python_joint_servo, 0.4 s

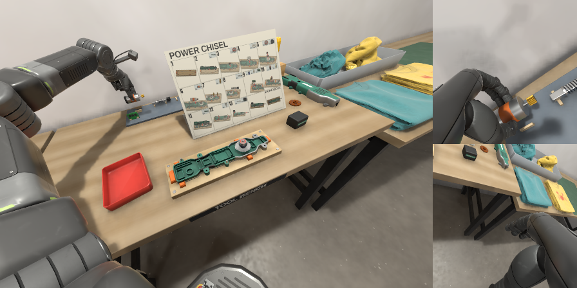R joints 134 87 -67 125 -72 100 -150, 332 -334 204, 0 0 -100, 97 26 0, 96, tips 15 -12 123, 21 106 124, 4 106 125, -13 107 122, -28 104 102. L joints -27 114 31 57 89 -61 37, 528 705 87, 0 0 -100, -64 -77 0, 27, tips 15 -27 124, 24 -68 125, 7 -69 125, -10 -43 56, -22 -42 51. Torso joints 158. Base. Head 29 35. Camera 171 44 377, 58 39 -71, 47 -88 -10
right.servo_j([2.336, 1.512, -1.172, 2.186, -1.253, 1.743, -2.624])
right.gripper.move(0.096)
right.move_thumb(0.015, -0.012, 0.123)
right.move_index(0.021, 0.106, 0.124)
right.move_middle(0.004, 0.106, 0.125)
right.move_ring(-0.013, 0.107, 0.122)
right.move_little(-0.028, 0.104, 0.102)
left.servo_j([-0.472, 1.988, 0.544, 0.998, 1.560, -1.067, 0.644])
left.gripper.move(0.027)
left.move_thumb(0.015, -0.027, 0.124)
left.move_index(0.024, -0.068, 0.125)
left.move_middle(0.007, -0.069, 0.125)
left.move_ring(-0.010, -0.043, 0.056)
left.move_little(-0.022, -0.042, 0.051)
torso.move(0.158)
base.move(0.000, 0.000, 0.000)
head.move(0.498, 0.619)

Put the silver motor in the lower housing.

left.servo_j([-0.135, 1.862, 0.469, 1.313, 1.363, -1.283, 0.793])
left.gripper.move(0.012)
left.move_thumb(0.018, -0.055, 0.113)
left.move_index(0.022, -0.052, 0.120)
left.move_middle(0.005, -0.053, 0.119)
